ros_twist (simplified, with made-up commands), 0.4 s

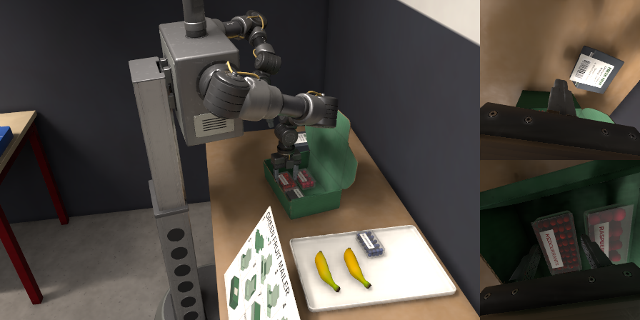R 356 56 814, 0 0 -100, 100 2 0, 70. L 369 269 952, 20 0 -98, 98 0 20, 0. Base. Camera -151 -1258 1835, 20 81 -55, 96 -27 -5

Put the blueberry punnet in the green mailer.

right_twist: {linear: {x: 0.008, y: -0.046, z: 0.202}, angular: {x: 0.00, y: 0.00, z: -0.02}}
right_gripper: {position: 0.069}
left_twist: {linear: {x: 0.000, y: 0.000, z: 0.000}, angular: {x: 0.00, y: 0.00, z: 0.00}}
left_gripper: {position: 0.000}
cmd_vel: {linear: {x: 0.000, y: 0.000}, angular: {z: 0.000}}
